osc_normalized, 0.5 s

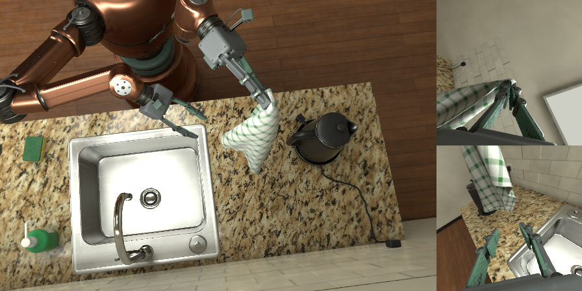R 617 -283 1146, 78 22 -59, 26 -97 -1, 55. L 779 -206 1512, 96 -26 -5, -13 -62 77, 2. Camera 852 -467 2238, -12 16 -98, 79 62 0

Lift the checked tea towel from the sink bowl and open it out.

[0.000, 0.000, 0.000, 0.000, 0.000, 0.000, 0.20, 0.000, 0.000, 0.000, 0.000, 0.000, 0.000, 1.00]
